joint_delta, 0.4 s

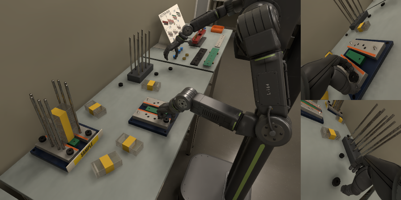R joints 53 65 -86 90 88 -25 -22, 496 -310 88, 0 0 -100, 78 63 0, 45, tips 13 11 105, 17 69 105, 3 69 105, -11 69 102, -23 71 91. L joints -32 22 1 126 -157 55 172, 320 229 55, 0 0 -100, -95 31 0, 38, tips 13 -14 105, 20 -64 106, 6 -65 105, -8 -34 55, -18 -33 50. Torso joints 905. Base. Camera 103 882 691, 33 -72 -61, -91 -42 1

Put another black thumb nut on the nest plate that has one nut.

R500500500500500500500501t500500500i500500500m500500500r500501500l500500500 L500500500500500499500486t499493500i500509500m500508500r500500500l500500500 B500500500
